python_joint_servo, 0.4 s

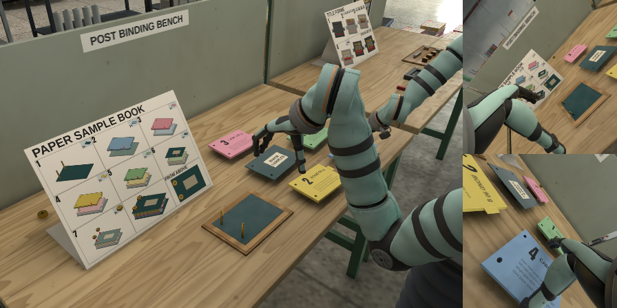R joints 65 65 -108 94 25 -36 106, 473 -332 39, -1 -5 -100, 100 6 -1, 81, tips 13 -31 89, 18 110 89, 3 111 91. L joints 30 -8 6 130 62 -164 69, 427 190 289, 0 0 -100, -100 0 0, 81, tips 13 10 103, 18 -89 104, 3 -90 105. Torso joints 353. Base. Camera 95 729 711, 54 -64 -55, -76 -65 1
right.servo_j([1.133, 1.126, -1.893, 1.644, 0.442, -0.626, 1.859])
right.gripper.move(0.081)
right.move_thumb(0.013, -0.031, 0.089)
right.move_index(0.018, 0.110, 0.089)
right.move_middle(0.003, 0.111, 0.091)
left.servo_j([0.518, -0.143, 0.106, 2.270, 1.086, -2.860, 1.201])
left.gripper.move(0.081)
left.move_thumb(0.013, 0.010, 0.103)
left.move_index(0.018, -0.089, 0.104)
left.move_middle(0.003, -0.090, 0.105)
torso.move(0.353)
base.move(0.000, 0.000, 0.000)

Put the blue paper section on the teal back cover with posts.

right.servo_j([1.116, 1.103, -1.902, 1.605, 0.401, -0.597, 1.877])
right.move_thumb(0.013, -0.032, 0.089)
right.move_index(0.018, 0.110, 0.090)
left.servo_j([0.513, -0.136, 0.101, 2.269, 1.085, -2.850, 1.201])
torso.move(0.354)
